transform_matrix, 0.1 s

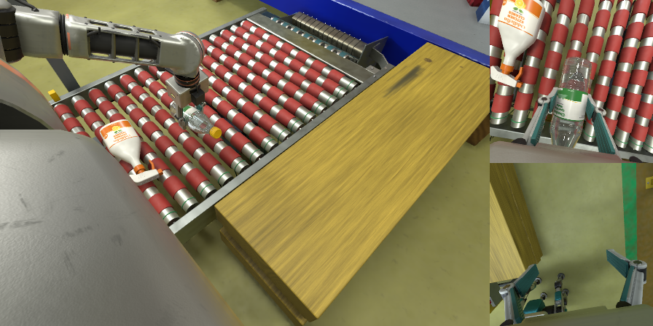R 705 -426 413, 0 0 -100, 0 -100 0, 144. L 557 617 123, 3 22 -97, 100 5 4, 58. Camera 281 54 725, 39 43 -81, 74 -67 0
right matrix: 1.000 -0.001 0.001 0.705 -0.001 -1.000 0.000 -0.426 0.001 0.000 -1.000 0.413; gripper: 0.144
left matrix: -0.055 0.998 0.030 0.557 0.974 0.047 0.222 0.617 0.220 0.042 -0.975 0.123; gripper: 0.058

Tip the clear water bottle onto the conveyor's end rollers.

left matrix: -0.026 1.000 0.011 0.539 0.943 0.021 0.332 0.665 0.331 0.019 -0.943 0.109; gripper: 0.052
